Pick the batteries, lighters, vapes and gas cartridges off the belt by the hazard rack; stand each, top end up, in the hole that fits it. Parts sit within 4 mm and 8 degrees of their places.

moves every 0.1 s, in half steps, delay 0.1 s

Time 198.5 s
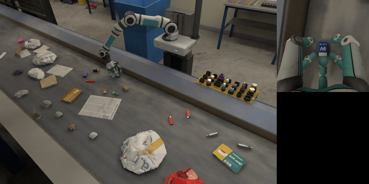C542 R424792647537591480408534483048t500453647i544485647m517523647r513483593l473491647e472663665

hold
R503498499m499498501l502500501
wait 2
Rm499499500l502501500
Rm499499500
Rm499499500l502501500
Rm499498500
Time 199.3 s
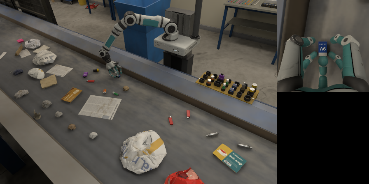C542 R424792647537591480408534483046t500453647i544485647m515521648r513483593l476492648e472663665

Rl502501500
Rm499498500
Rl502501500
Rm499499500
Rm499499500l502500500
Rm499499500l502500500
Rm499499500
Rm499499500l502501500
Rm499499500
Rm499499500
Rl502501500
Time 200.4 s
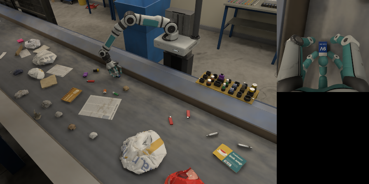C542 R424792647537591480408534483043t500454647i544485647m513517648r513483593l480493648e472663665

Rm499499500
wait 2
Rm498499500
hold
R502502501
R504506500
R507496499
R511482496502500501500
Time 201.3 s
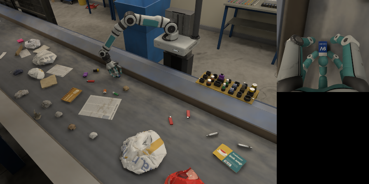C542 R424793647537591480408534483043t500454647i544485647m512517648r513483593l481493649e472663665

R514472493
R522470490
R525474489
R525480487
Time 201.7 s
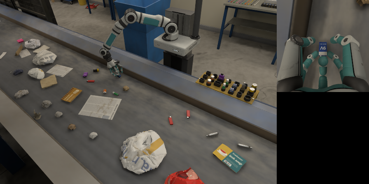C542 R428788645537591481407534483043t500454647i544485647m512517649r513483593l480493649e474657664

R525486489502500501500
R520488489
R513472495
R505448498
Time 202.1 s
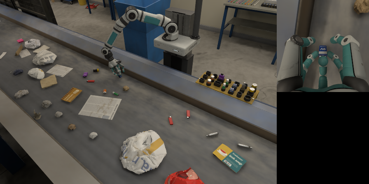C542 R432785643536591482407533483043t500454647i544485647m512517649r513483593l480493649e476652662

R502428501
R503418499
R503426499
R502444501
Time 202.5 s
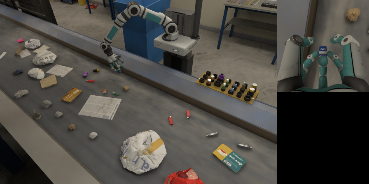C542 R432772642536591481407533483043t500454647i544485647m512517649r513483593l480493649e482643663

R502470501
R502488501
hold
hold
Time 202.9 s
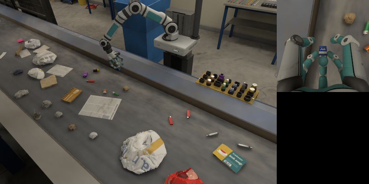C542 R432764642536591482407534483043t500454647i544485647m512517649r513483593l480493649e484638663

R522490486499496502500
R545480470501492503500
R571472455502486505500
R587470443502484505500m499499500
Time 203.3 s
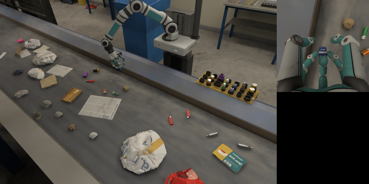C542 R438762638536592483408532480043t500454647i544485647m512518649r513483593l480493649e487635661

R602470434502482505500l501501500
R611470430503480508500
R615470431503478508500
R615470431501478507500
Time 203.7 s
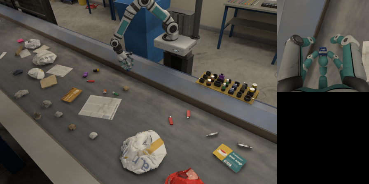C542 R460756624532594491410527467043t500454647i544485647m512518649r513483593l480494649e501622653

R614472433501480507500
R615472436501480507500
R617472437499480506500
R618474439499480506500
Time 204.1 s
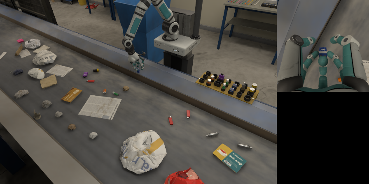C542 R485750609527596497415523453043t500454647i544485647m512518649r513483593l480494649e519612648

R619474440499480506500
R619474442499480506500
R620474445499480506500
R621476445499480506500
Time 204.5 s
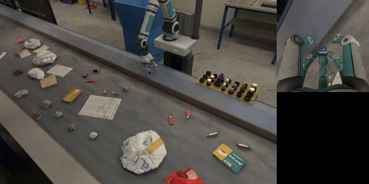C542 R511745596521598501421518441043t500454647i544485647m512518649r513483593l480494649e536606647

R622476448498480505500
R622476448498482504500
R622476450498482504500
R623476452498480505500
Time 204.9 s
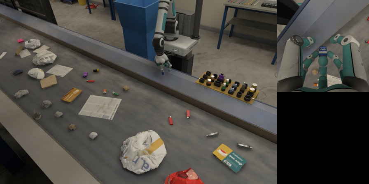C542 R537740584515599504430513430043t500454647i544485647m512518649r513483593l480494649e548604648

R624476455498480505500
R625476456498480505500
R625478456498480505500
R626478459496482505500
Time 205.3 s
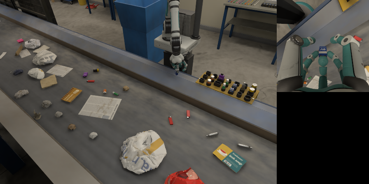C542 R561736575510599504439509421043t500454647i544485647m512518649r513483593l480494649e556604647

R627478461496482505500
R629478462496480505500
R628478464498480505500
R629480467498480505500
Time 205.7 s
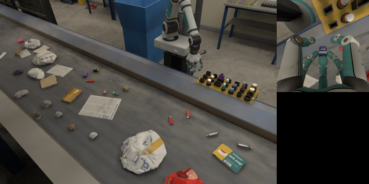C542 R592731566503600502453504412043t500454647i544485647m512518649r513483593l480494649e564606642

R630480469496480505500
R629482473496480505500
R630486475494482504500
R632490476494480504500
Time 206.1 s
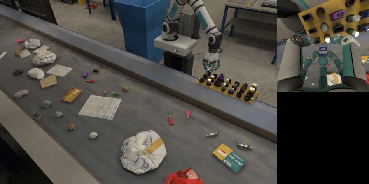C542 R620728559498600500467499406043t500454647i544485647m512518649r513483593l480494649e576611635

R633496479494480504500
R629506482493480506500
R626516485493480506500
R622526487494480504500
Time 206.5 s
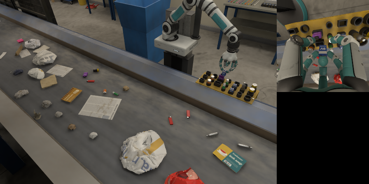C542 R649728554493600495481494402043t500454647i544485647m512518649r513483593l480494649e591620628

R611542489495482502500
R592552491497486501500
R557546495498490499500
R524534500
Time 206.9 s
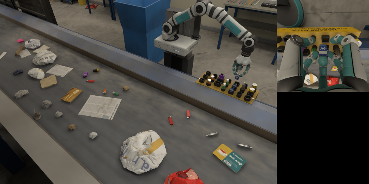C542 R672738551491599492493492401043t500454647i545485647m512518649r513483593l480494649e607636622

R504526500498498499500
R497524501
R497518501
hold
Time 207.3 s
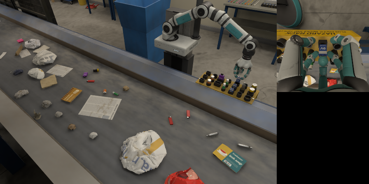C542 R674744551491599491495491401043t500454647i545485647m512518649r513483593l480494649e610640621

hold
hold
hold
hold
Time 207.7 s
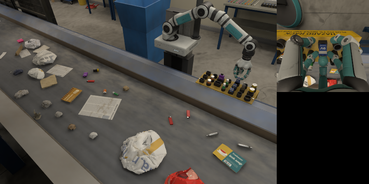C542 R674745551491599491495491401043t500454647i545485647m512518649r513483593l480494649e610641621

R495498502
R493496501
hold
R497498501
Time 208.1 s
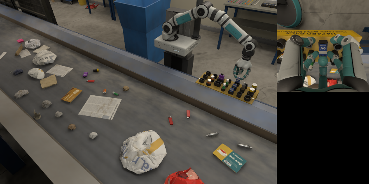C542 R673744551491599491495491401043t500454647i545485647m512518649r513483593l480494649e610640621

hold
hold
hold
hold
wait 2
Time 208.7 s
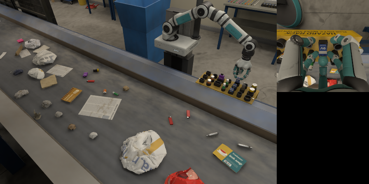C542 R673744551491599491495491401043t500454647i545485647m512518649r513483593l480494649e610640621

Rm500500499l499500499
Rm493490496l511503496
hold
Rl510504496
Rm493494496l509506496
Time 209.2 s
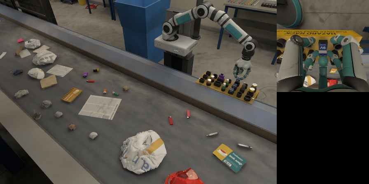C542 R673744551491599491495491401042t500454647i545485647m512515649r513483593l482492649e610640621

Rl508506496
hold
hold
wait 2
R497498501494500504500
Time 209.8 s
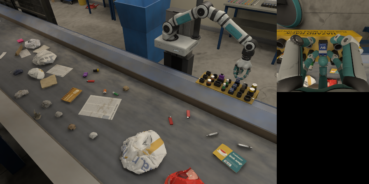C542 R673744551491599491495491401042t500454647i545485647m512515649r513483593l482493649e610640621

R499498502487502509500
R500500504484502510500
R500500504484502510500
R497500501
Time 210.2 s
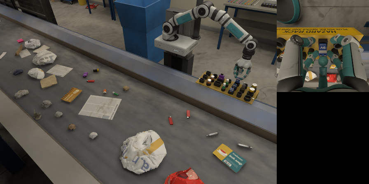C542 R673745551485597483495482402042t500454647i545485647m512515649r513483593l482493649e612640623

R497504501
R497508501
R497512501
R497520501
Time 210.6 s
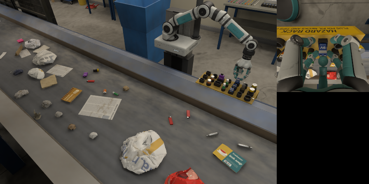C542 R673746551483597480495479402042t500454647i545485647m512515649r513483593l482493649e613641623

R497526501
R497520501
R499510502
R499502502
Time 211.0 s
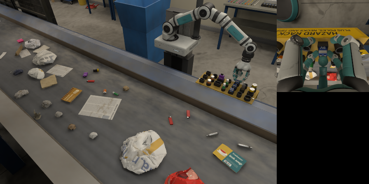C542 R673751551483597480495479402042t500454647i545485647m512515649r513483593l482493649e614643622

hold
R497498501
hold
Rt500502500i498501500m503505501l495498501
Rm504505500l494498500
Rm504505500l494498500
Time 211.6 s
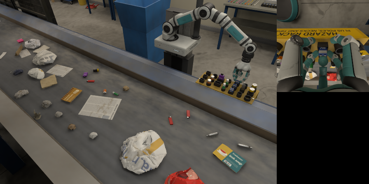C542 R673751551483597480495479402042t500454647i544485647m513516649r513483593l481492649e614643622

Rm503504499l495499499
Rm500502499l498500499
Rm499501498l499501498
hold
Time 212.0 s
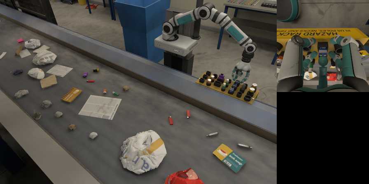C542 R673751551483597480495479402045t500455647i543486647m516521648r513483593l476491648e614643622

hold
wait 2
R497476501
R496456500
R492452499500498500500
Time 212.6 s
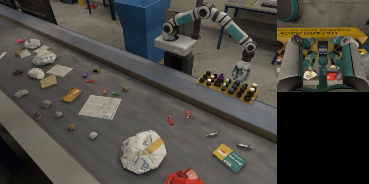C542 R673748551484597480495479402045t500455647i543486647m515521647r513483593l475492647e614642622

R483460494500498500500
R461456480501494498500
R432452465504488495500
R408458452507486494500
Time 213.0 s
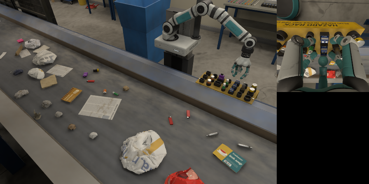C542 R667739548485597480498480402045t500455647i543486647m515521647r513483593l475492647e609637624

R395468446509484495500
R388484442509482495500
R386498442509480495500
R387512444509480495500
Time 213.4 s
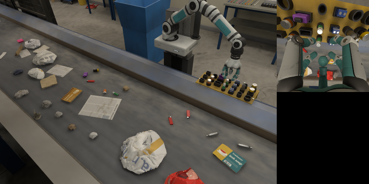C542 R645734536492598485510486402045t500455647i543486647m515521647r513483593l475492647e596629620

R388522447509482495500
R392538449511484496500
R396552453510484498500
R400564455508484497500
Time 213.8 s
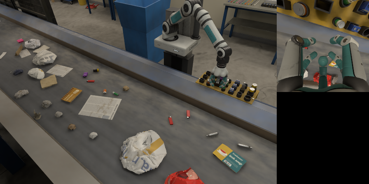C542 R621740524497600492523493403045t500455647i543486647m515521647r513483593l475492647e585629613

R403566458506484496500
R404568461507484499500
R403570462507484499500
R405572461507484499500
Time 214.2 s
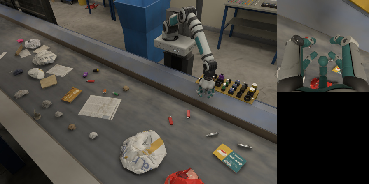C542 R600756515499600498535498406045t500455647i543486647m515521647r513483593l475492647e577638602

R406568464507486499500
R417562469505488498500
R430552475505488498500
R450538484503492499500
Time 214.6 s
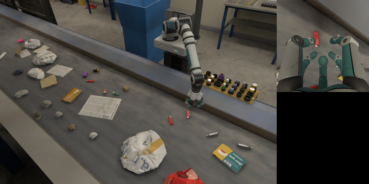C542 R581770507501600504544503410045t500455647i543486647m515521647r513483593l475492647e569652592

R469524490500496500500
R486510498499498502500
hold
R498498504
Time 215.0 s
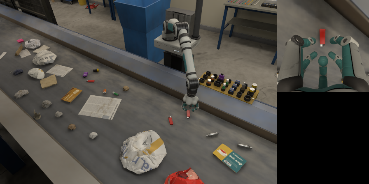C542 R575775504501600505547504412045t500455647i543486647m515521647r513483593l475492647e565659588

hold
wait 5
R503498503
hold
R502496505
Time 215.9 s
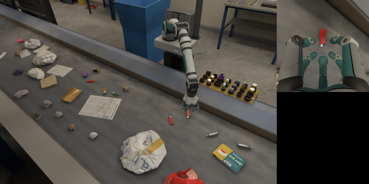C542 R575776504501600505547504412045t500455647i543486647m515521647r513483593l475492647e565659588

R500496504
hold
R499500502
R499516506
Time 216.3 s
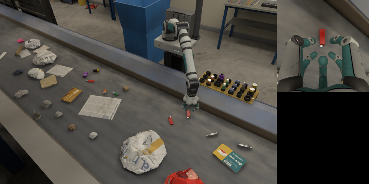C542 R575775505501600505547504412045t500455647i543486647m515521647r513483593l475492647e565659588

R499536508
R499556508
R499562506500500500500
R499554506
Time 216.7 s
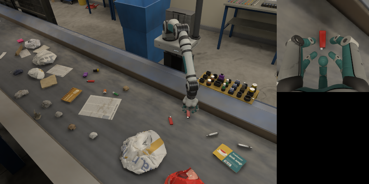C542 R575783505501600505547504412045t500455647i543486647m515521647r513483593l475492647e565663587

R500538504
R500522504
R501512503
hold
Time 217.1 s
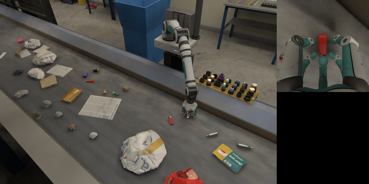C542 R575793506501600505547504412045t500455647i543486647m515521647r513483593l475492647e566670585

hold
hold
Rm496495501l506502501
hold
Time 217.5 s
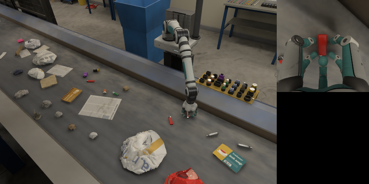C542 R575793506501600505547504412045t500455647i543486647m515521647r513483593l475492647e566670585

Rm496495500l506502500
Rm495493498l508503499
Rm495492498l509503498
Rm495492498
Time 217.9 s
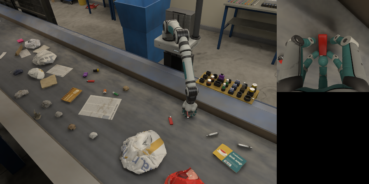C542 R575793506501600505547504412041t500455647i543486647m511515648r513483593l482494648e566670585

R498498504m493492497l510505496
Rm492492496
Rm492492495
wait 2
R500480504500504500500
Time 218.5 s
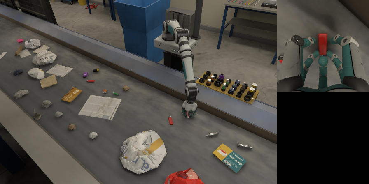C542 R575793506501600505547504412040t500455647i543486647m512514649r513483593l483493649e566670585

R499462506500510500500
R499460506500528500500
R498472510500548500500
R496484509500562500500
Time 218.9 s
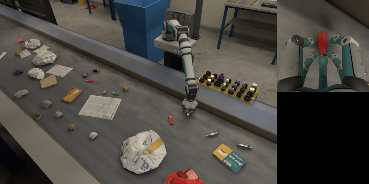C542 R575787507501600505533504406040t500455647i543486647m512514649r513483593l483493649e565665586

R497492512500570500500
R497496512500572500500
R497496512500570500500
R496498514500570500500
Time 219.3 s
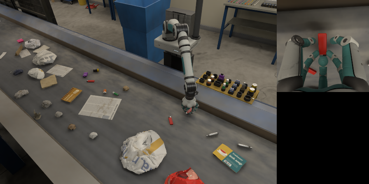C542 R575786509504600504482504402040t500455647i543486647m512514649r513483593l483493649e564662587

R497498512500572500500
R497502512500572500500
R497506512500568500500
R498518510498552499500
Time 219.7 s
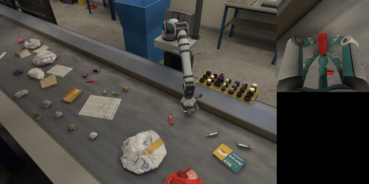C542 R574786510505600502439504421040t500455647i543486647m512514649r513483593l483493649e564659588

R499528508498532499500
R499528506500516500500
R498522504501506498500
R497510503500500485500
